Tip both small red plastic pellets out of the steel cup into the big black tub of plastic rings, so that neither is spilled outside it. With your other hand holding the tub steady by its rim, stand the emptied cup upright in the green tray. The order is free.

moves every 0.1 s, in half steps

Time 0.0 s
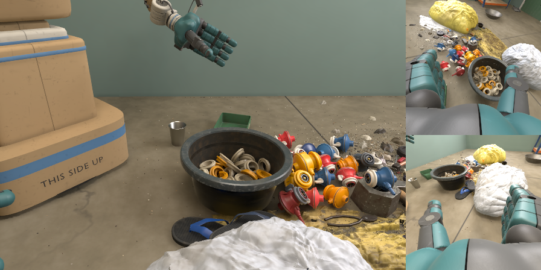C528 R422584325586528543544504410156t500404681i543593684m514593684r486593684l457593684e341515358 L514549502578544456460482410157t500597680i543407683m514407683r486407683l457407683e432474594

R498494503 L499496502t500499500i500501500m500501500r500501500l500501500
R506490509503500502500t500506500i500494500m500494500r500494500l500494500 L497498505499498502500t500494500i500506500m500506500r500506500l500506500
R517480517509502508500t500511500i500489500m500489500r500489500l500489500 L493502507499492504500t500488500i500512500m500512500r500512500l500512500
R528472529515504513500t500511500i500489500m500489500r500489500l500489500 L488510514499486509500t500488500i500512500m500512500r500512500l500512500
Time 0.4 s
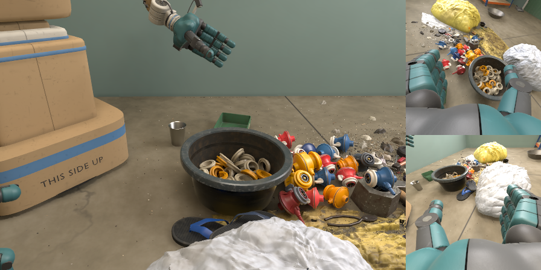C528 R425581327585530544543510410148t500411682i543585684m514585684r486585684l457585684e337518360 L514550503579546459464480409148t500589681i543416684m514416684r486416684l457416684e430475594

R534468543519506518500t500510499i500489500m500489500r500489500l500489500 L483514517498484510500t500490500i500511500m500511500r500511500l500511500
R541470553522508520500t500509499i500489500m500489500r500489500l500489500 L481518521496480512500t500490499i500511500m500511500r500511500l500511500
R543474554524510522500t500509499i500489499m500489499r500489499l500489499 L478520521497478515500t500490500i500511500m500511500r500511500l500511500
R543482554523512523500t500510499i500490499m500490499r500490499l500490499 L477520523496478517500t500490500i500511500m500511500r500511500l500511500
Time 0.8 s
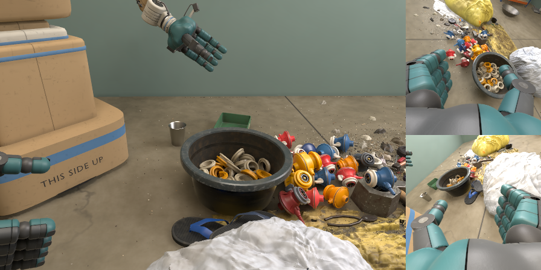C528 R434576338582537544533532411123t500422681i543571684m514571684r486571684l457571684e330524368 L509555507579553470481475405122t500577681i543429684m514429684r486429684l457429684e423481594

R541486553523512523500t500510500i500489500m500489500r500489500l500489500 L477518523496478517500t500490500i500511500m500511500r500511500l500511500
R543490557523512523500t500511500i500488500m500488500r500488500l500488500 L478520524497478518500t500490500i500504500m500504500r500504500l500504500
R543494557522512525500t500511500i500488500m500488500r500488500l500488500 L481520521497478515500t500491500i500504500m500504500r500504500l500504500
R543496557522514525500t500511500i500488500m500488500r500488500l500488500 L479520520497478515500t500499500i500501500m500501500r500501500l500501500
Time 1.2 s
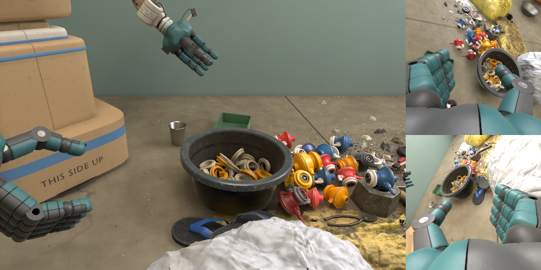C528 R444575351578545543516552416098t500433681i543557683m514557683r486557683l457557683e331528375 L505560512577561481501470405106t500568681i543436684m514436684r486436684l457436684e418485592

R544496560522514525500t500511500i500488500m500488500r500488500l500488500 L476522520499478516500t500492500i500506500m500506500r500506500l500506500
R546496564522512525500t500511500i500488500m500488500r500488500l500488500 L476522520499478516500t500497500i500502500m500502500r500502500l500502500
R546496564522512525500t500511500i500488500m500488500r500488500l500488500 L477522518497478515500t500493500i500502500m500502500r500502500l500502500
R545496565523512526500t500511500i500495500m500495500r500495500l500495500 L477522516497476515500t500484499i500507500m500507500r500507500l500507500
